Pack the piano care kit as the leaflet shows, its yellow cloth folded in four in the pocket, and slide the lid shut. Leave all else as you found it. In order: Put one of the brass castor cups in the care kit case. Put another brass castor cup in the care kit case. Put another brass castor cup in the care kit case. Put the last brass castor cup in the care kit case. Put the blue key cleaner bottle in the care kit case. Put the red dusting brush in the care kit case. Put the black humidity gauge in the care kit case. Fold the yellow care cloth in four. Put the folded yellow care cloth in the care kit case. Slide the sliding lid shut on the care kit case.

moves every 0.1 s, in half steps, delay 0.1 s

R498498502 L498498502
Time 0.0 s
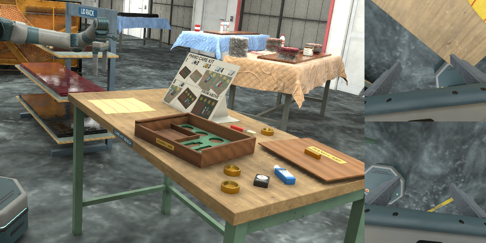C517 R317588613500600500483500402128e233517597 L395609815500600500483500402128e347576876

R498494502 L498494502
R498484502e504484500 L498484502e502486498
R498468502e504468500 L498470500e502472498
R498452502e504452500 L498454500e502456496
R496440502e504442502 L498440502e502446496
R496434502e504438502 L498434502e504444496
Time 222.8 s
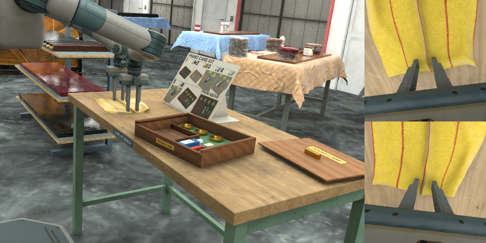C517 R453633720500600500590500543034e475544641 L430633765500600500411500454034e356533795

hold
R500504496500502500497 L498506500500500500497
L498504500
R500506498500500498497 L496504500500500500497
hold
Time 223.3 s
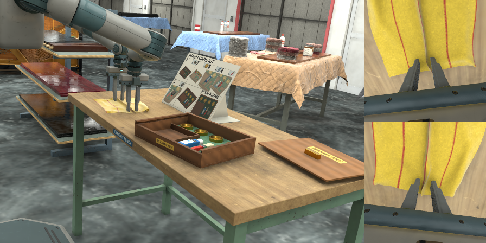C517 R453633720500600500591500542029e475544640 L429633765500600500411500454028e356533795

R500504498500500500497 L498504500500500502497
hold
R502504498500500500497 L498504500500500500497
hold
R500504496500500498497 L496504500500500500497
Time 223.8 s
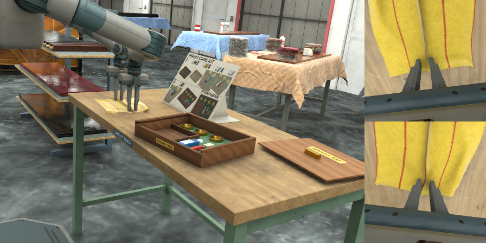C517 R453633720500600500591500542021e475544640 L430633765500600500411500454021e357533795

hold
R500504496500500500497 L496504500500498502497
hold
R500506498500500500497 L498506500500500500497
L498504500
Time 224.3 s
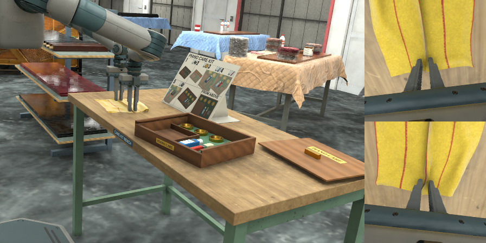C517 R453633720500600500590500543016e475544640 L429633765500600500411500453016e357533795

R500504498500500500497 L498504500500500500497
hold
R500504498500500500497 L498504500502500500497
hold
R500506496500502500497 L498504500500500500497
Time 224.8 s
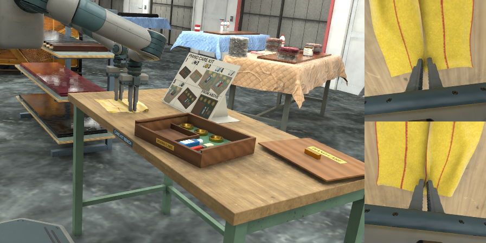C517 R453633720500600500590500543010e475544640 L429633765500600500411500454012e356533795

hold
R500504496500500500497 L500504502500500500497
hold
L500504502500500500497
hold
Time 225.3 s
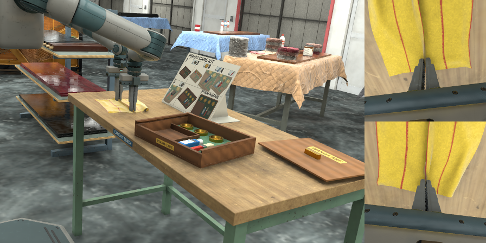C517 R453633720500600500590500543003e475544640 L429633765500600500411500454005e356533795

L498504500
R500506498500500500506
hold
L498504500502500500506
R500504496
hold
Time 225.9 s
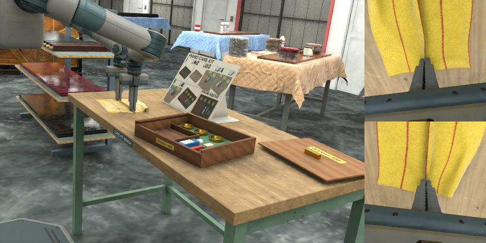C517 R453633720500600500590500543003e475544640 L429633765500600500411500454003e356533795

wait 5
R500506498
hold
hold
R500504496
hold
hold
R500500496500502500490 L498500500500500500490
R500496496 L498496500
R500490496 L498488500
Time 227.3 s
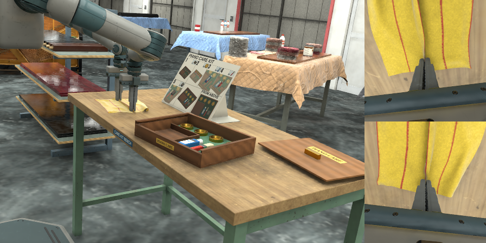C517 R453633720500600500590500543003e475544640 L429633765500600501411500454003e357533795

R500482496 L498480500
R500470498 L498468498
R498464496 L498462498
R498460498 L500458498
R500458498 L500456498
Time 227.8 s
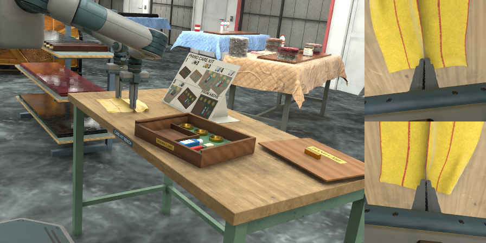C517 R453629720500600500591500542002e476542640 L429629766500600501411501454002e355531796

R500456500 L500456498
R500456500 L500458498
R498456500 L498456498
R498456498 L498454498
R500454498 L498454498
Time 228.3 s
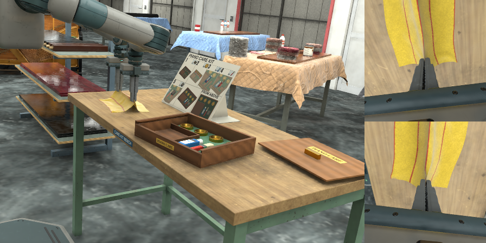C517 R453621720500600500591500542002e478538640 L429621766500600501411500454002e355527797

R500454498 L498454498
R500456498 L500456498e506472503
R500456496 L500456498500500502500e504476502
R498456496 L498458498e504476502
R498458496 L498458498
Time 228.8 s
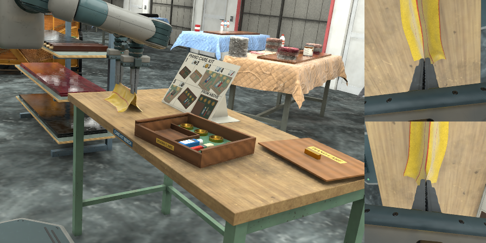C517 R453611720500600500591500542002e479533639 L429610766500600501411500454002e354521799

R498460496e506474501 L498460498
R500460496 L498458498
R498462498 L498462496
R498466496 L500466496
R498470498 L500470498
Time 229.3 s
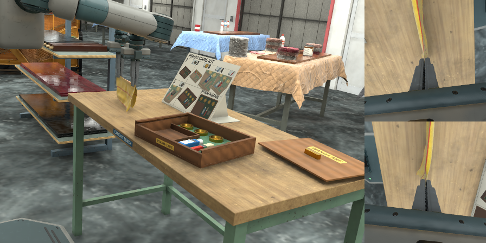C517 R453602720500600500591500542002e481527639 L429602766500600500411500454002e353517799

R500474498 L500472498
R498478496 L498478498
R498482496 L498482498
hold
hold
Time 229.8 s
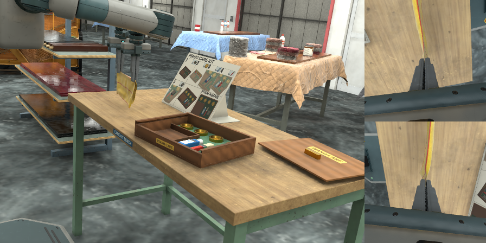C517 R453597720500600500591500542002e481524639 L429597766500600500411500454002e353514800

hold
hold
hold
hold
hold
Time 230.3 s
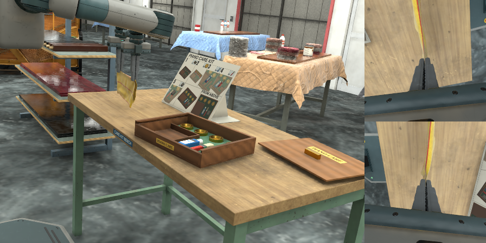C517 R453596720500600500591500542002e481524639 L429596766499600500411500454002e353514800

hold
hold
hold
hold
hold
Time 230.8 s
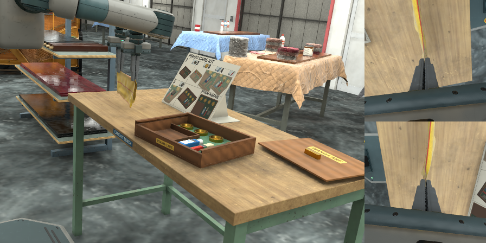C517 R453596720500600500591500542002e481524640 L429596766499600500411500454002e353514800

hold
hold
hold
hold
hold
